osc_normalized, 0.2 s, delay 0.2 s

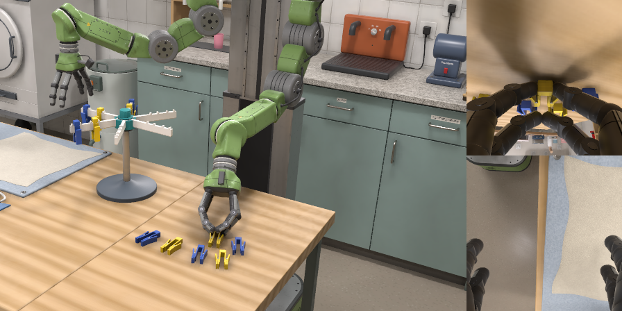R 346 -473 164, 0 0 -100, 100 7 0, 126, tips 18 -74 147, 18 74 147, -18 74 147, -18 -74 147. L 630 233 26, 62 25 -74, -37 93 0, 11, tips 18 14 146, 18 -13 146, -18 -9 145, -18 5 144. Base. Camera 1740 828 741, -83 -42 -38, -47 88 5

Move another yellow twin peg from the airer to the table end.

[0.000, 0.000, 0.000, 0.000, 0.000, 0.000, -1.00, 0.000, 0.000, 0.000, 0.000, 0.000, 0.000, 0.000, 0.000, 0.000, 0.000, 0.000, 0.000, 0.001, -0.001, 0.022, 0.000, 0.000, 0.000, 0.79, 0.000, 0.019, 0.004, 0.000, -0.023, 0.004, 0.000, -0.014, 0.001, 0.000, 0.014, 0.001, 0.000, 0.000, 0.000]
